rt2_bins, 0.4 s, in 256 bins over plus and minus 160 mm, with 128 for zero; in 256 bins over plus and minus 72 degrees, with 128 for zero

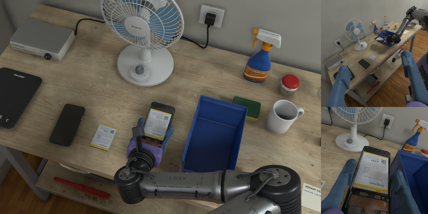R 393 -495 161, 68 -66 -33, -70 -72 0, 71. L 358 125 491, 14 -94 -33, -99 -16 4, 100. Camera -25 -259 1013, 47 -28 -84, -47 -88 3

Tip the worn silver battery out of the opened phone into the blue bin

0 99 81 143 124 124 128 101 128 128 128 128 128 128 0
